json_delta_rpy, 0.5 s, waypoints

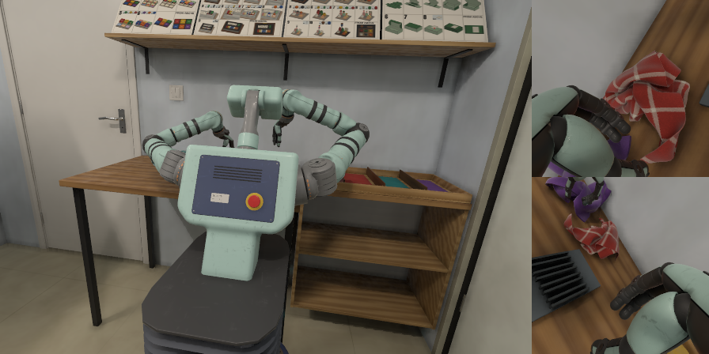R 460 -64 1001, 0 0 -100, 94 35 0, 33, tips 13 16 105, 18 62 105, 3 62 105. L 642 202 904, 2 0 -100, -94 34 -2, 31, tips 13 -18 105, 18 -61 105, 3 -62 105. Base. Camera -639 -167 1158, 96 12 -27, 14 -99 6

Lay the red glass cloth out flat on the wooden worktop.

{"right": {"position": {"x": 0.1, "y": 0.0, "z": -0.1}, "rotation": {"roll": -0.1, "pitch": 0.0, "yaw": 0.0}, "thumb": {"thumb_x": 0.1, "thumb_y": -0.2, "thumb_z": 0.0}, "index": {"index_x": 0.0, "index_y": -0.3, "index_z": 0.0}, "middle": {"middle_x": 0.0, "middle_y": -0.3, "middle_z": -0.1}}, "left": {"position": {"x": 26.1, "y": 4.8, "z": -55.1}, "rotation": {"roll": 1.1, "pitch": 4.7, "yaw": -11.9}, "thumb": {"thumb_x": -0.1, "thumb_y": -0.6, "thumb_z": -0.2}, "index": {"index_x": 0.0, "index_y": 0.1, "index_z": 0.0}, "middle": {"middle_x": 0.0, "middle_y": 1.3, "middle_z": 0.0}}, "base": {"forward": -0.1, "left": 0.2, "turn_left": 0.0}}
